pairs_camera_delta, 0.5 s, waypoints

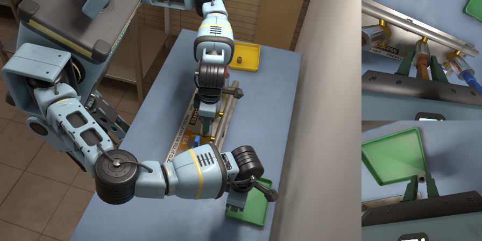R 157 239 1044, 0 64 77, -32 73 -60, 19. L 84 7 1166, -1 64 77, -18 76 -63, 39. Base. Camera 1033, 0 -63 -77

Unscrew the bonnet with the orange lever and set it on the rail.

R: position x=+0 y=-1 z=+0 grip=-10 | L: position x=+0 y=-3 z=-3 rotation rx=+0.4 ry=-28.9 rz=-34.5 grip=-10
